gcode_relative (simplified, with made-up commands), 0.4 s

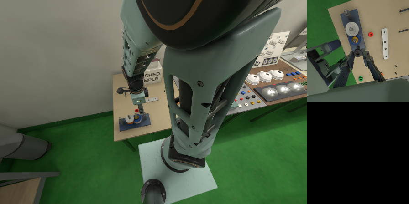R 307 121 166, -1 -1 -100, 100 0 -1, 29. Base. Camera -11 118 704, 54 -13 -83, -23 -97 0

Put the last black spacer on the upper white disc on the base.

G91 G1 X-4.7 Y71.0 Z0.1 A-0.4 B0.3 C0.0 S17.7
